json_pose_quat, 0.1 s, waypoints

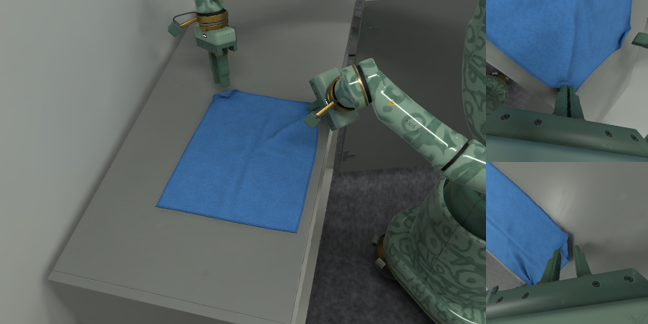R 557 -452 895, 12 33 -94, 4 -94 -33, 24. L 429 -269 876, 2 -62 -78, -1 -78 62, 3. Camera 914 337 1613, -29 -58 -76, -86 50 -6
{"right": {"position": [0.557, -0.452, 0.895], "rotation": [0.167, -0.984, -0.011, -0.061], "gripper": 0.024}, "left": {"position": [0.429, -0.269, 0.876], "rotation": [0.328, 0.944, -0.003, 0.009], "gripper": 0.003}}

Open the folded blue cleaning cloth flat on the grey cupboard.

{"right": {"position": [0.557, -0.441, 0.915], "rotation": [0.039, -0.993, -0.098, -0.051]}, "left": {"position": [0.428, -0.268, 0.875], "rotation": [0.328, 0.944, -0.003, 0.008], "gripper": 0.004}}
